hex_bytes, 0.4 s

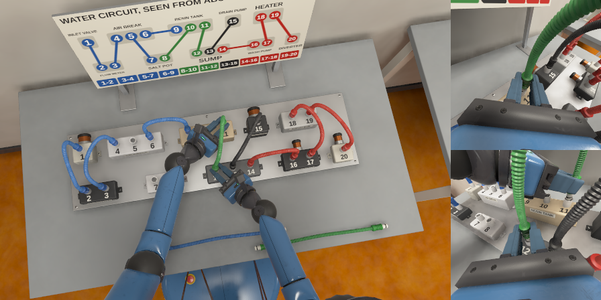R -22 1252 202, -64 43 64, 71 0 70, 20. L -6 1225 349, 59 43 68, 76 -1 -65, 20. Base. Camera 1361, 0 98 21, 100 0 0

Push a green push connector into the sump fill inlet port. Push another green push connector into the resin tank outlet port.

7337FC861800800800FFF732803869800800800FFB800800800
